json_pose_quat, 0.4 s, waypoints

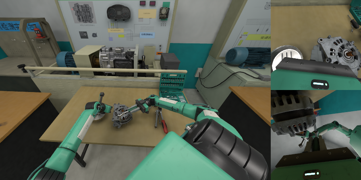R 515 -370 154, 17 98 1, -98 17 1, 21. L 678 -295 108, 28 -66 -70, -92 -39 0, 0. Camera 119 -61 735, 59 -52 -62, -67 -75 0
{"right": {"position": [0.515, -0.370, 0.154], "rotation": [0.541, -0.451, 0.542, 0.459], "gripper": 0.021}, "left": {"position": [0.678, -0.295, 0.108], "rotation": [0.214, 0.770, -0.507, 0.322], "gripper": 0.000}}

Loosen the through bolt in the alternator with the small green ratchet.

{"right": {"position": [0.519, -0.369, 0.154], "rotation": [0.526, -0.465, 0.534, 0.471], "gripper": 0.000}}
